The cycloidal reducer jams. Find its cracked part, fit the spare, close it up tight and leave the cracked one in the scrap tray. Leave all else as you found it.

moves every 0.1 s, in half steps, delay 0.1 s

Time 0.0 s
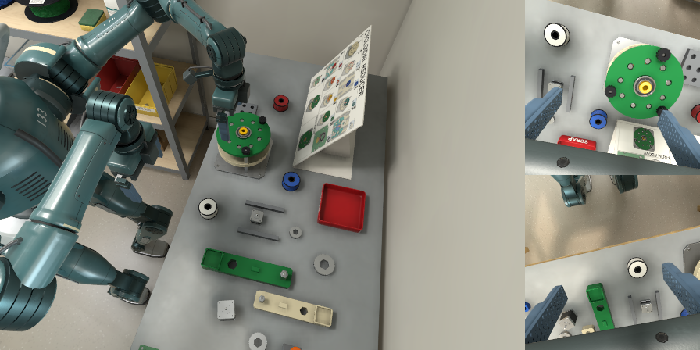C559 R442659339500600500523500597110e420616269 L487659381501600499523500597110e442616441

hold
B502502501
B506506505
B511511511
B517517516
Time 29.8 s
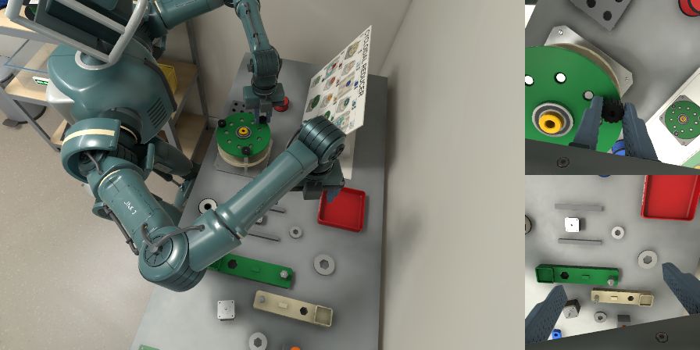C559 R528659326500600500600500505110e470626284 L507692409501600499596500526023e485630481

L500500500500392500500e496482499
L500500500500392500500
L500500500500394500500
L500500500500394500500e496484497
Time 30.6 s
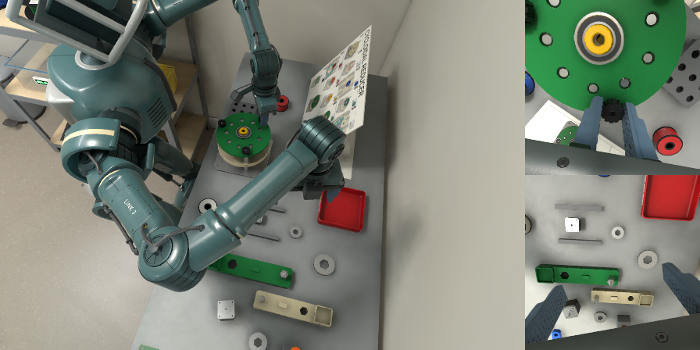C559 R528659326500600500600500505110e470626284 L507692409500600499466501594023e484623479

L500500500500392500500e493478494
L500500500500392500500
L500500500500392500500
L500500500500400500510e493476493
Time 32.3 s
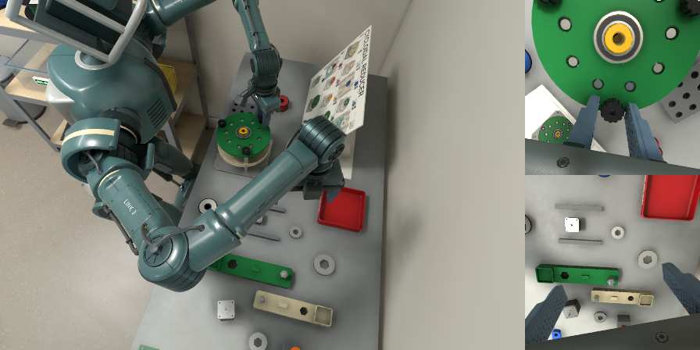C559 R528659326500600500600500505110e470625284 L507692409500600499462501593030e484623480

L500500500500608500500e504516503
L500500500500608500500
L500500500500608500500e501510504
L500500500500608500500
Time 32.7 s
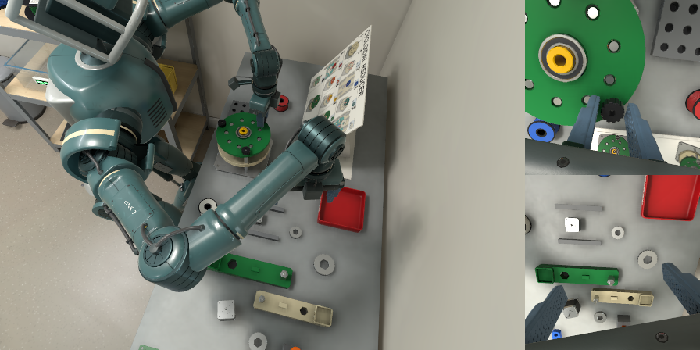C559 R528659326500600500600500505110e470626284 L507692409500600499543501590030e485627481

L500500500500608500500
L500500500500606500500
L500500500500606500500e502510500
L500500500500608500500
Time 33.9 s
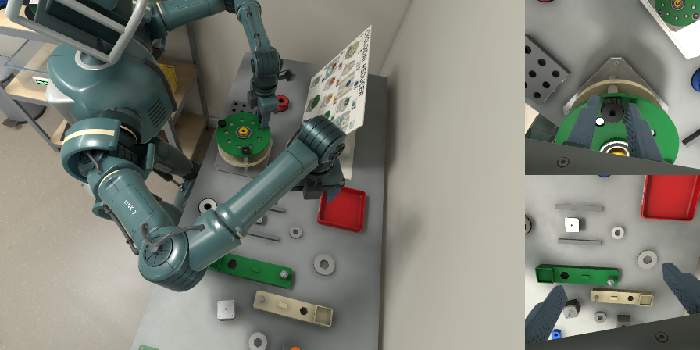C559 R528659326500600500600500505110e470625284 L507692409500600499522499402030e486636481

L500500500500608500500
L500500500500608500500
L500500500500608500500e500504502
L500500500500600500500
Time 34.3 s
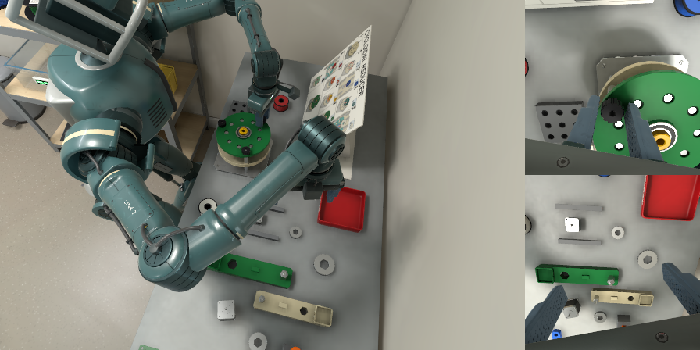C559 R528659326500600500600500505110e470626284 L507692409500600499443499418030e486638482

L500500500500562500500
hold
hold
hold
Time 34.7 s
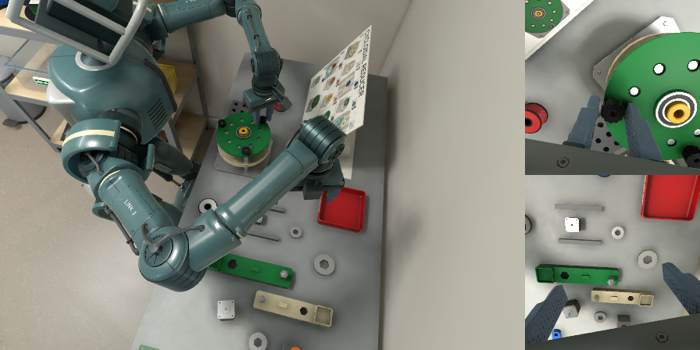C559 R528659326500600500600500505110e470626284 L507692409500600499411500454030e487639482

L500500500500500500489
hold
hold
L500500500
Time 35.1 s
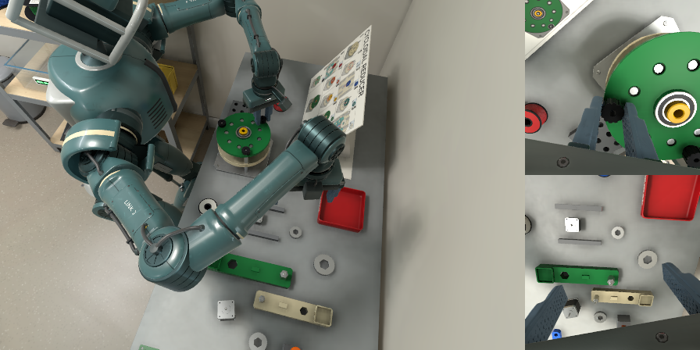C559 R528659326500600500600500505110e470626284 L507692409500600499411500454024e487639482

L500500500500474500500
L500500500500432500494
L500500500500402500500e497488504
L500500500500392500500
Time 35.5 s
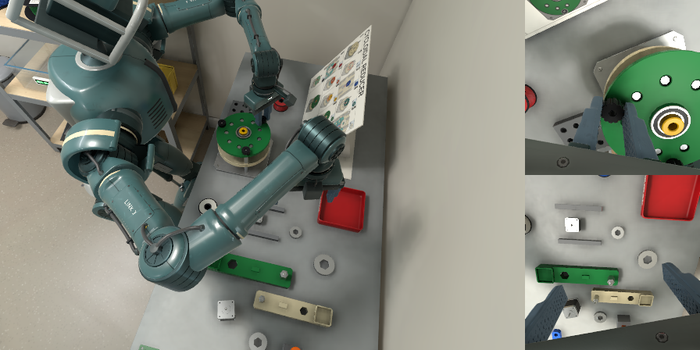C559 R528659326500600500600500505110e470626284 L507692409500600499432499427024e487638482

L500500500500392500500
L500500500500394500500
L500500500500392500500e498484500
L500500500500392500500
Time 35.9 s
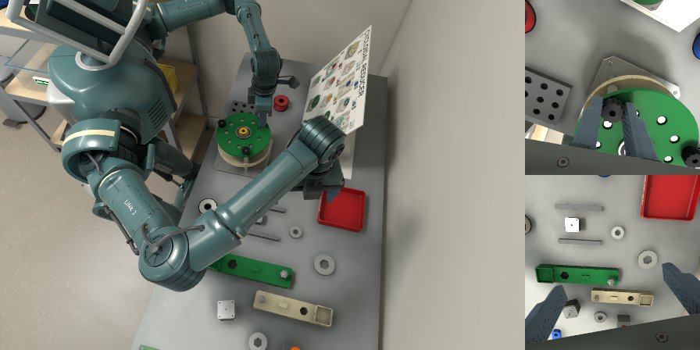C559 R528659326500600500600500505110e470626284 L507692409500600499508499400024e486637482

L500500500502392500500
L500500500502392500500
L500500500500392500500e498488498
L500500500500392500500
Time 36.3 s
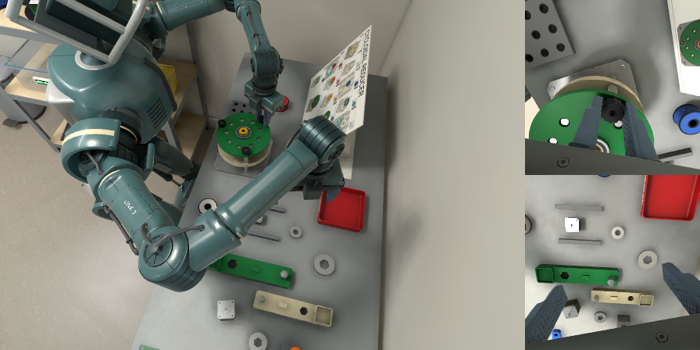C559 R528659326500600500600500505110e470626284 L507692409500600499579499438024e486634482

L500500500500392500500e499486496
L500500500500392500500
L500500500500392500500e496482497
L500500500500394500500
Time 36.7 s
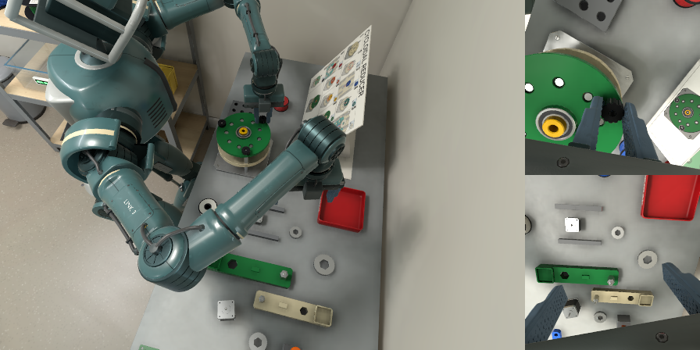C559 R528659326500600500600500505110e470625284 L507692409500600499599500516024e485631481

L500500500500394500500
L500500500500392500500
L500500500500392500500e497482495
L500500500500392502500
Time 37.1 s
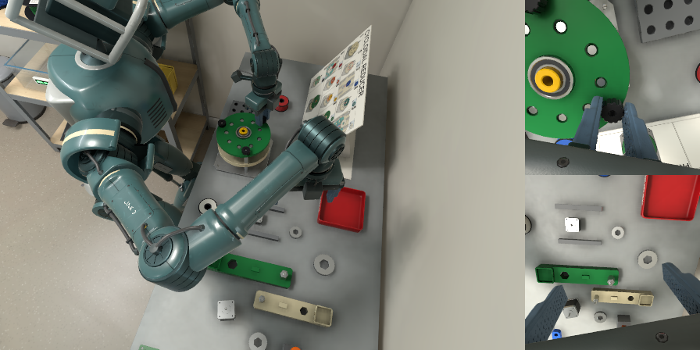C559 R528659326500600500600500505110e470626284 L507692409501600499555501583024e485628481

L500500500500392502500e495478495
L500500500500392500500
L500500500500392500500
L500500500500392500500
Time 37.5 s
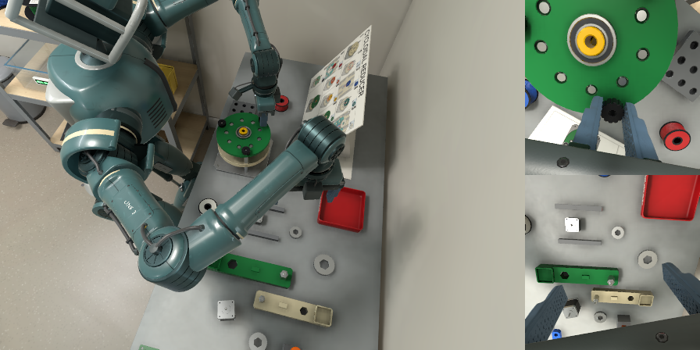C559 R528659326500600500600500505110e470626284 L507692409500600499476501597024e484624480

L500500500500392500500e495480493
L500500500500392500500
L500500500500392500500
L500500500500392500500e491476492
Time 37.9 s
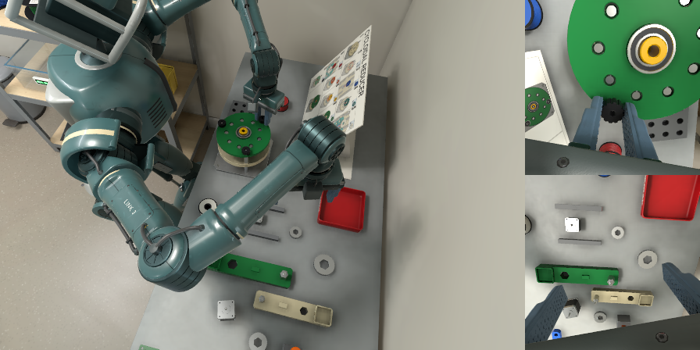C559 R528659326500600500600500505110e470625284 L507692409500600499412501548024e483620479

L500498500500418500500
L500494500500462500500
L500494500500490500500
hold
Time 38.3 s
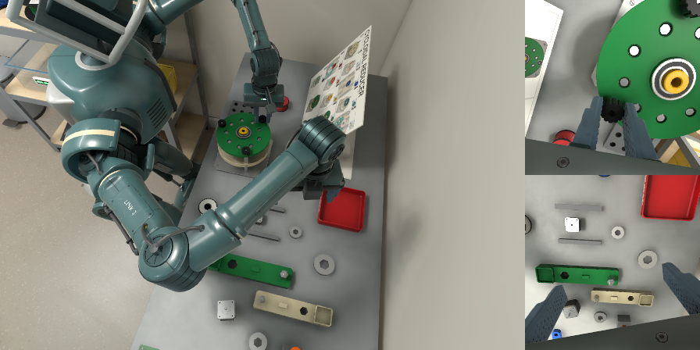C559 R528659326500600500600500505110e470626284 L507691409500600499400500502024e482616477

hold
hold
L498482508500508500500
L498468518500516500500
L496476540500524500500
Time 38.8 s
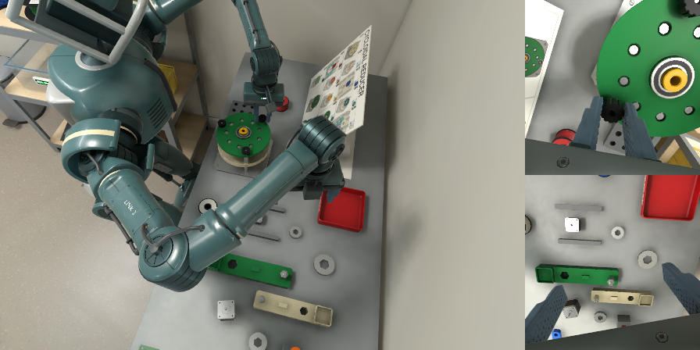C559 R528659326500600500600500505110e470626284 L507690409500600499400500504024e481616478

L494492562500532500500
L494502572500538500500
L493506574500538500500e471510562
L494510572502536500500
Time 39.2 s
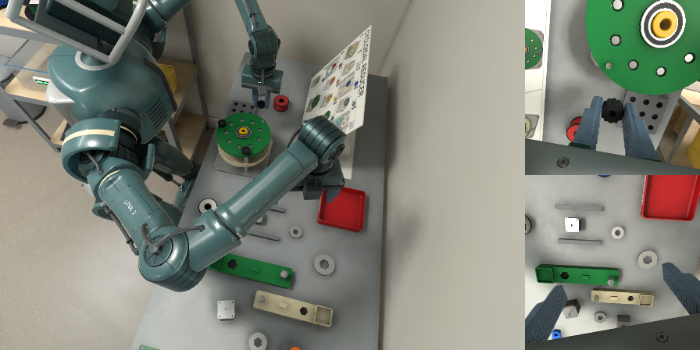C559 R528659326500600500600500505110e470626284 L506687421501600499404501527024e476617490

L494514570502538500500
L494520570500538502500
L494520570500536500500
L492520570500536500500
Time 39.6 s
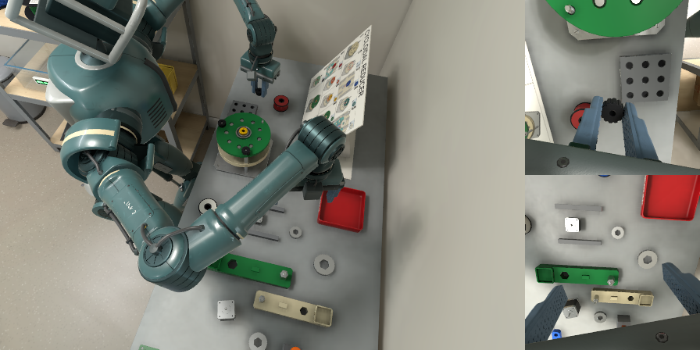C559 R528659326500600500600500505110e470626284 L505690437500600499415501553024e469621503

L492520568502538500500e462522545
L494520570502538500500e459518543
L494520568500538500500e457520540
L494520568500538500500e458522536
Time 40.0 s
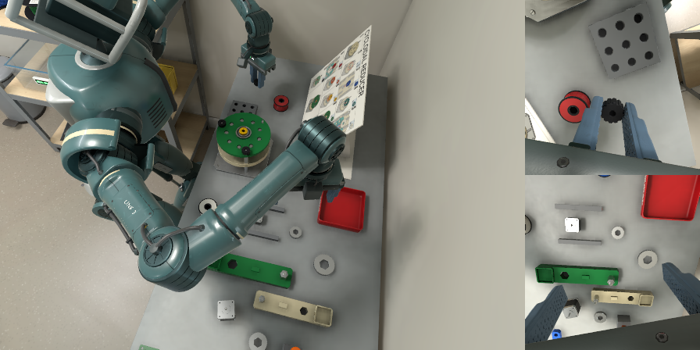C559 R528659326500600500600500505110e470626284 L504694453500600499434501575024e460626514

L494520570500536500500
L494522568500536500500
L493524564500538500500
L495532554502538500500
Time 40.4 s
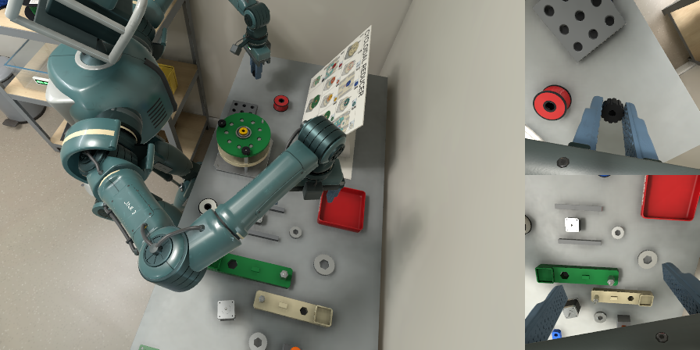C559 R528659326500600500600500505110e470626284 L502699468501600499458502591024e450632522

L498542542502538500500
L497554524500538500500
L498562510500536500500
L499560504500530500500e511510496
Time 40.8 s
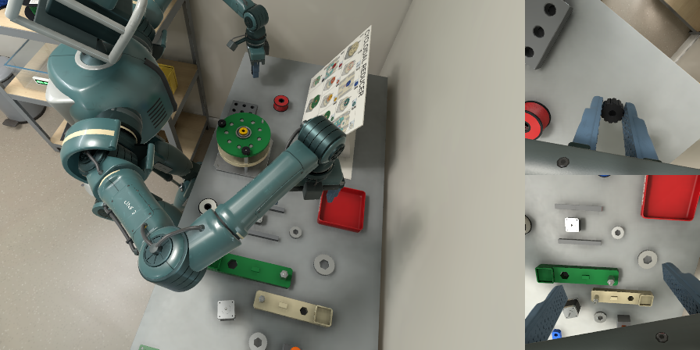C559 R528659326500600500600500505110e470626284 L501708477500600499486501599024e445637526

L502552500500524500500
L502538500500514498500
L500528500
L498514500
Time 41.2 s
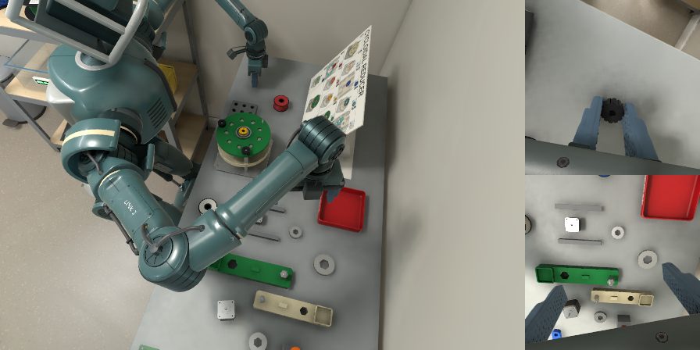C559 R528659326500600500600500505110e470626284 L502720478500600499504501600024e448640525

hold
hold
L500502500500500502510
hold
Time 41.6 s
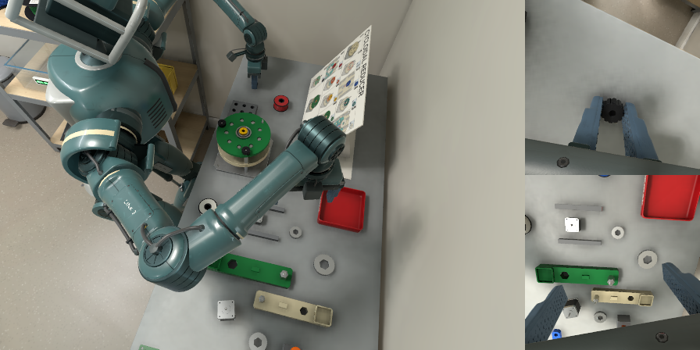C559 R528659326500600500600500505110e470626284 L502721478501600500505500600024e448640525

L500500500
hold
L500498500
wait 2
L500478500500508500500
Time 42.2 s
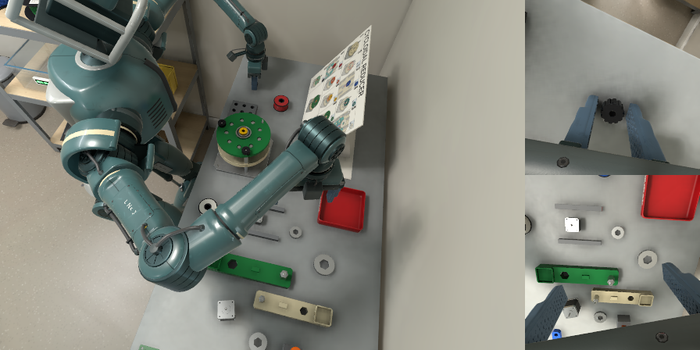C559 R528659326500600500600500505110e470626284 L502721478500600499505501600034e448640525

L500456500500516500503
L500448500498524500500
L500450498498532500500
L499452496500536500500
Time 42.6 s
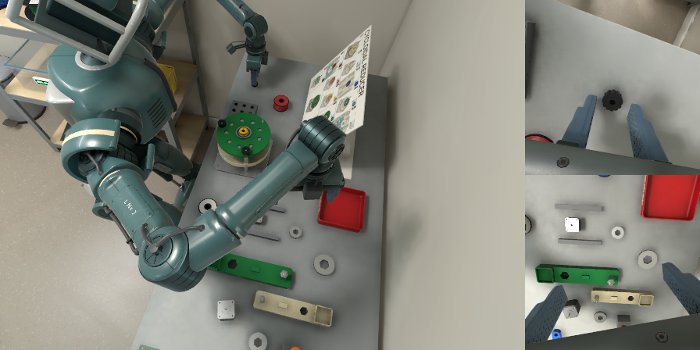C559 R528659326500600500600500505110e470626284 L502714478500600499516501599037e446638526

L497456493500538500500
L495462487500536500500
L492468480500536500500e505484495
L492472470500536500500e512478490
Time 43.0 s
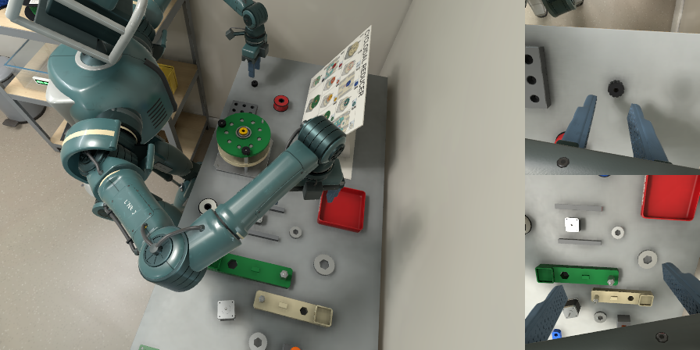C559 R528659326500600500600500505110e470626284 L501704476500600499543501590037e444636526

L489478463500536500500e514484491
L486482458500536500500
L484486456500536500500
L485486454500536500500
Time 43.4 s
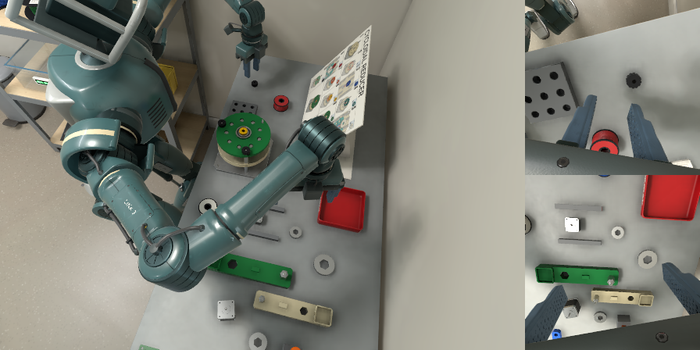C559 R528659326500600500600500505110e470626284 L498698469500600499566501575037e447632524

L485486454500536500500
L484486456500536500500
L484486456500538500500
L487486454500538500500
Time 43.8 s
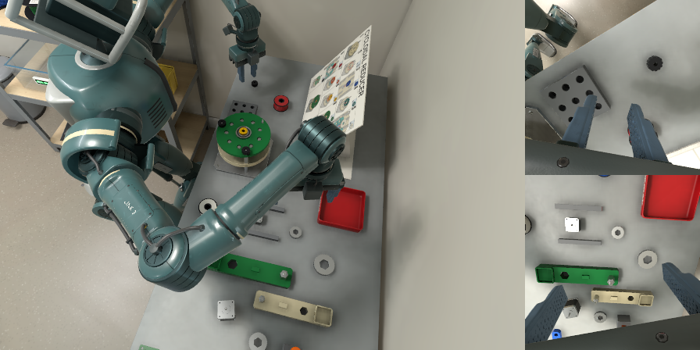C559 R528659326500600500600500505110e470626284 L495695458500600499584500553037e452630521

L485486454500536500500
L485486454500536500500e525480477
L484486456500536500500e526480475
L484486456498536500500e524484474
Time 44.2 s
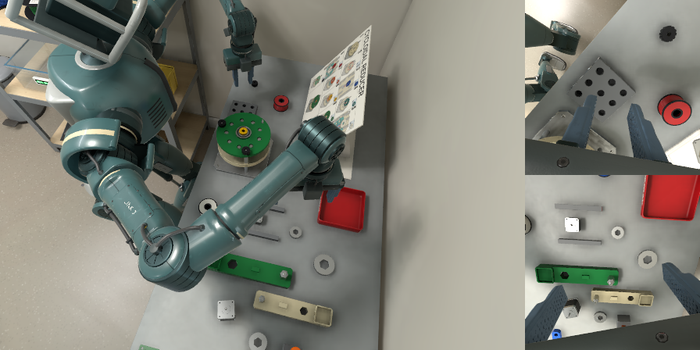C559 R528659326500600500600500505110e470626284 L491692448501600500596500527037e458627516

L485486454498536500500
L487486454500536500500
L487486454500536500500
L485488454500536500500
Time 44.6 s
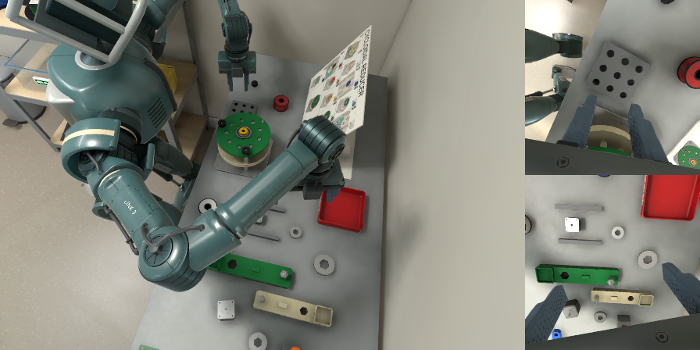C559 R528659326500600500600500505110e470626284 L488689438501600499600499499037e464623510

L485488454500536500500
L485490454500536500500
L485492454500536500500
L485494454498536500500
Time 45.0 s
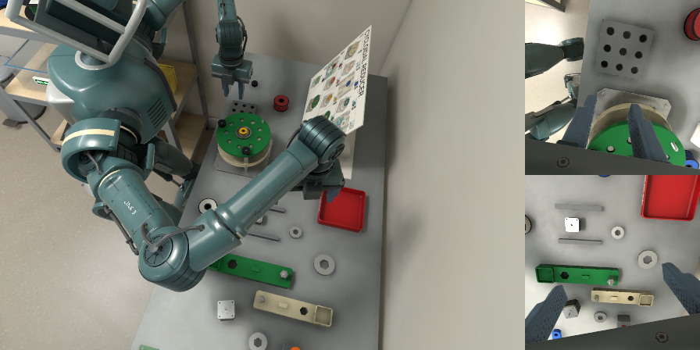C559 R528659326500600500600500505110e470626284 L484686428501600500596499471037e471621502

L485498454498536502500e522490460
L485500454500536502500e523488456
L485500452500536500500e526496454
L485500452500536500500
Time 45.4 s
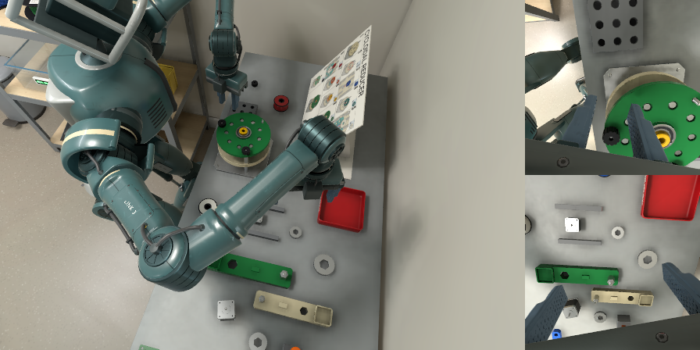C559 R528659326500600500600500505110e470626284 L481686418500600499584500446037e476619493

L485500454500536500500
L486506458500536500500
L489512465498532500500
L494520480498520500500
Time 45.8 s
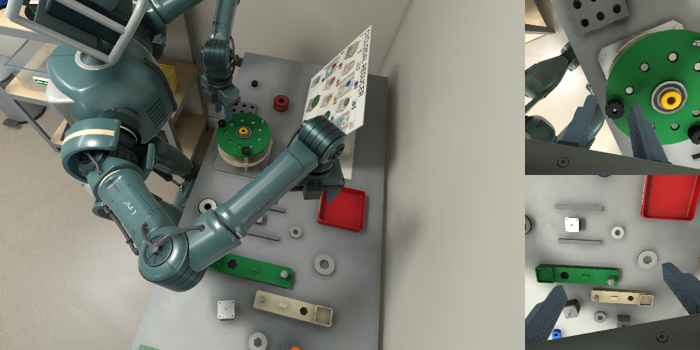C559 R528659326500600500600500505110e470626284 L477686407500600500565500424037e482620482

L497524495500510500500
L500526500
L500524500
L500516500
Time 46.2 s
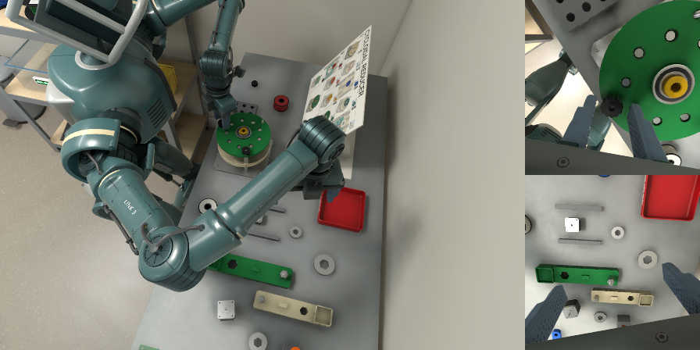C559 R528659326500600500600500505110e470626284 L476691405500600499557500418037e484623479

hold
hold
hold
L500500500500500500478
hold
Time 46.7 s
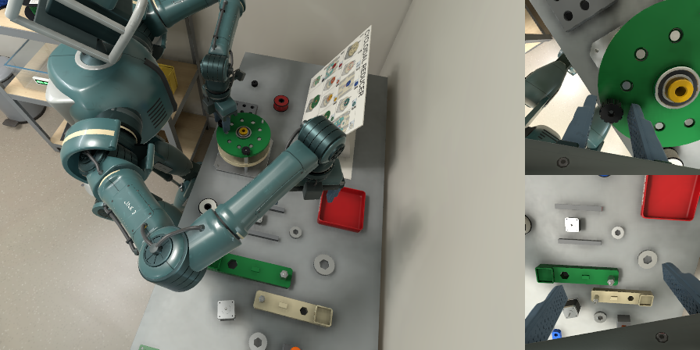C559 R528659326500600500600500505110e470626284 L476693405500600499557499418037e484624479

hold
hold
hold
hold
L502500498500474498500e498488502
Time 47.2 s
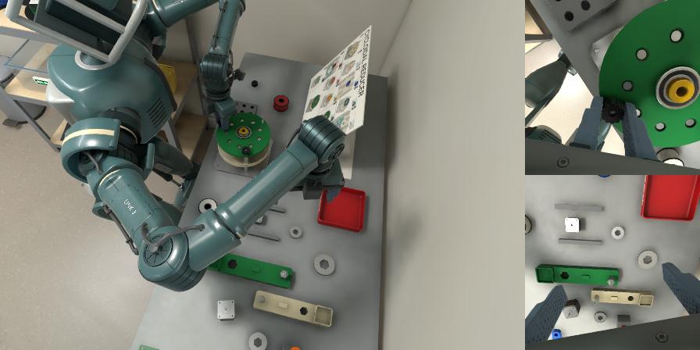C559 R528659326500600500600500505110e470626284 L476693405500600499557500418023e484624479

L500498500500432498500
L500498500498402498500e492478498
L500498500498394500500
L500498500500394500500e491474494
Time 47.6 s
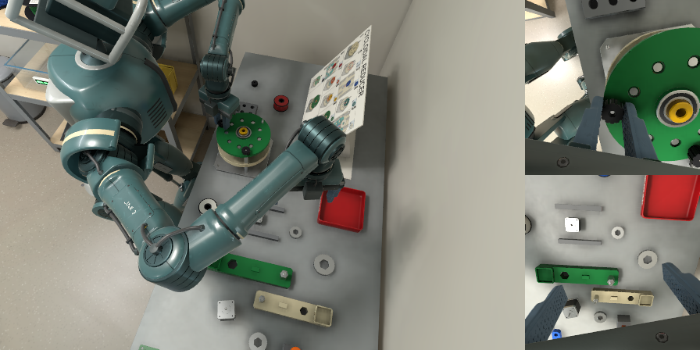C559 R528659326500600500600500505110e470626284 L476693405500600499587500451023e483621479

L500498500500392500500
L500498500500392500500
L500498500500394500500e489472492
L500498500500394500500
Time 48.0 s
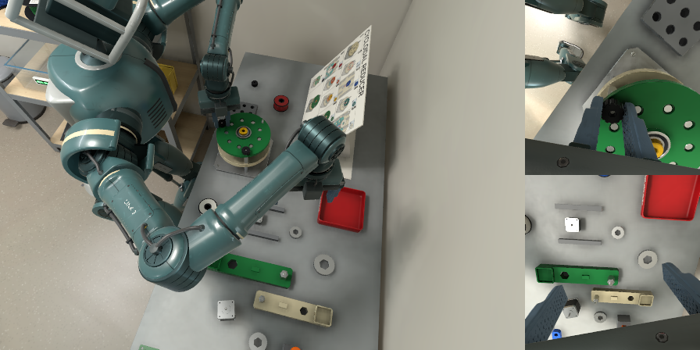C559 R528659326500600500600500505110e470626284 L476693405500600499595500530023e482616478

L500498500500392500500
L500498500500392500500e486468489
L500498500500392500500
L500498500500394500500
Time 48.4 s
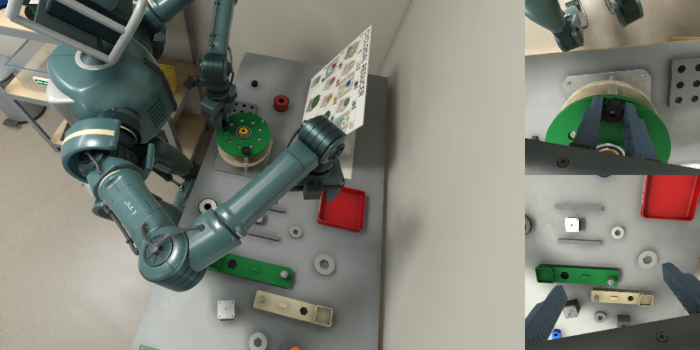C559 R528659326500600500600500505110e470626284 L476693405500600499543501590023e479610475

L500498500500394500500e482468486
L500498500500394500500
L500498500500392500500
L500498500500392500500e478462479
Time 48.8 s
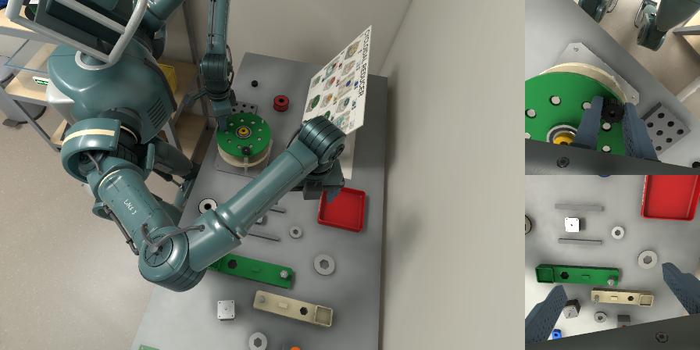C559 R528659326500600500600500505110e470626284 L476693405500600499464501593023e475603472

L500498500500394500500
L500498500500418500510
L500498500500460500507
hold
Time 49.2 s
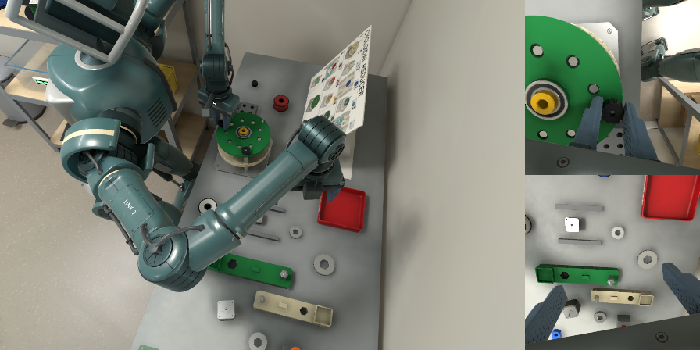C559 R528659326500600500600500505110e470625284 L476693405500600499410500544027e471596468

hold
hold
hold
L500500500500546500500
L500500500500592500500e519528518
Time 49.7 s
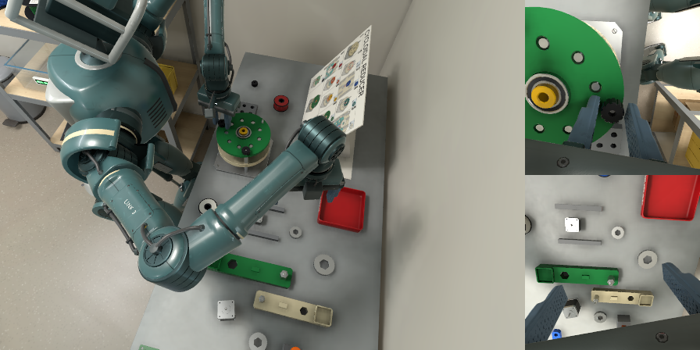C559 R528659326500600500600500505110e470625284 L476693405500600499408500540030e471596468

L502500500500608500500
L500500500500608498500
L500500500500606498500e517532516
L500500502502606500500
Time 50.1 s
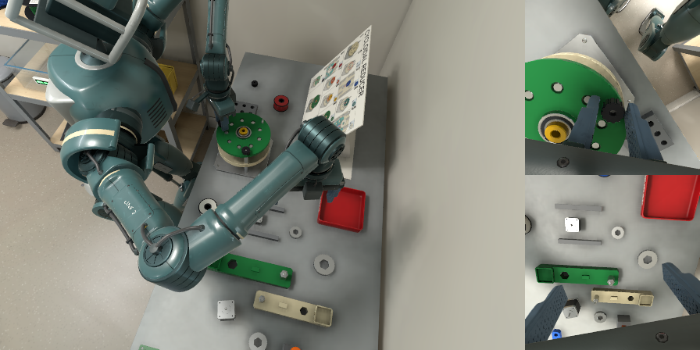C559 R528659326500600500600500505110e470626284 L476693405500600499461501592030e475603473

L500500502502608500500e516530513
L500502500500608500500
L500502500500606500500
L500500500500608500500e511526508
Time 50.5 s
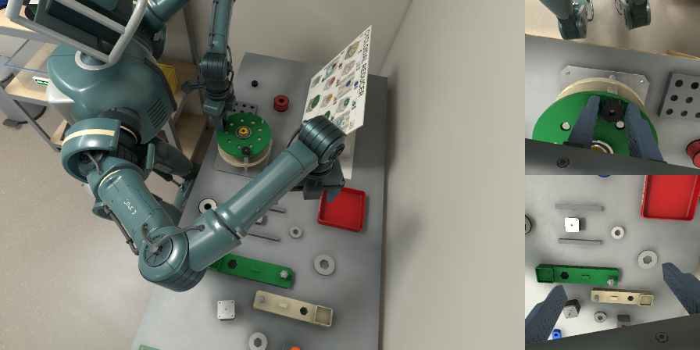C559 R528659326500600500600500505110e470626284 L476693405500600499541501591030e479610476

L500500500500608500500
L500500500500606500500
L500500500502608500500e509522504
L500500500500608498500
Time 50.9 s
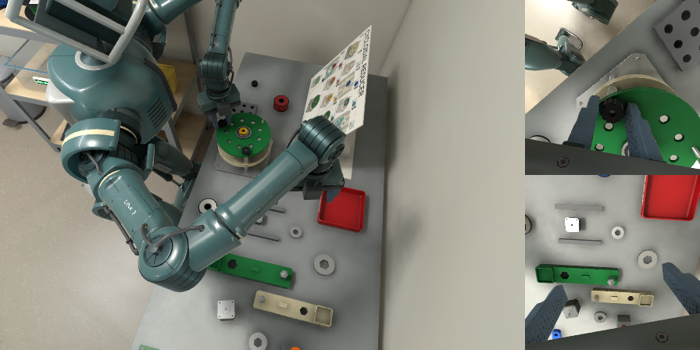C559 R528659326500600500600500505110e470626284 L476693405500600499595501532030e482617478

L500500500500608500500
L500500500500608500500e506518501
L500502500500606500500
L500500500500606498500
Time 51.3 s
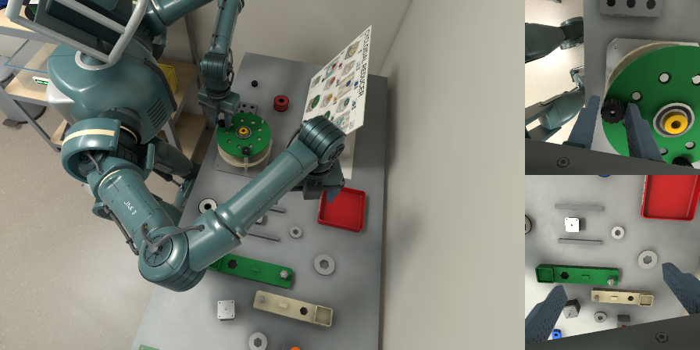C559 R528659326500600500600500505110e470626284 L476693405500600499587499452030e483621479

L500500500500608498500
L500500500502608500500e506516501
L500500500502608500500
L500500500500608500500
